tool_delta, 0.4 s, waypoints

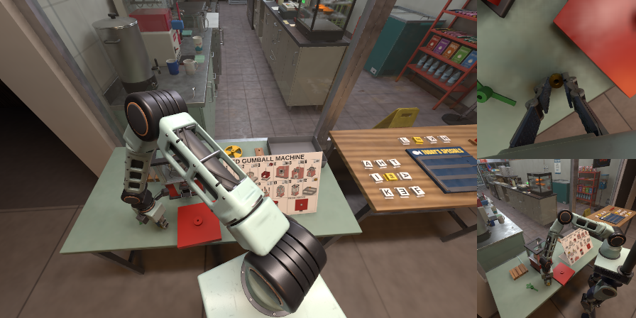R -340 799 315, 0 100 0, 93 0 -37, 25. Base. Camera 823, 0 75 66, 100 0 0

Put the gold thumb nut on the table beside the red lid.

R500500501500500500518 B500500500
